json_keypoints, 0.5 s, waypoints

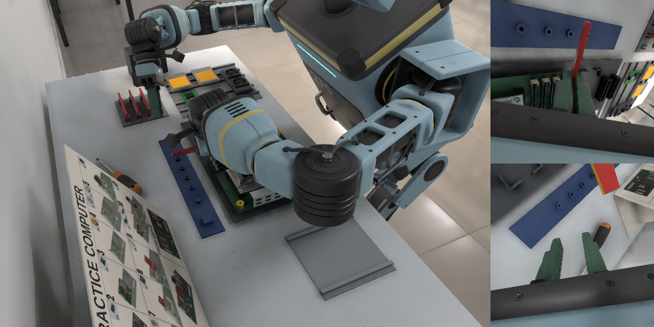R 526 -177 119, 10 60 -79, 31 74 60, 28. L 460 -32 93, 1 -53 -85, -5 -85 53, 5. Base. Camera 659 735 732, -29 -69 -66, -92 40 -2
{"right": {"points": [513.1, -249.2, 214.1, 518.2, -195.2, 104.4, 533.0, -159.5, 133.3]}, "left": {"points": [458.7, 31.6, 194.8, 459.2, -42.1, 99.3, 460.4, -21.2, 86.3]}, "base": [0.0, 0.0, 0.000]}

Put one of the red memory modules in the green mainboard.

{"right": {"points": [509.1, -268.3, 216.9, 514.4, -227.1, 101.5, 540.2, -190.9, 126.9]}, "left": {"points": [445.4, 25.4, 199.6, 446.0, -38.2, 97.1, 446.8, -16.5, 86.5]}, "base": [0.1, 0.0, 0.000]}
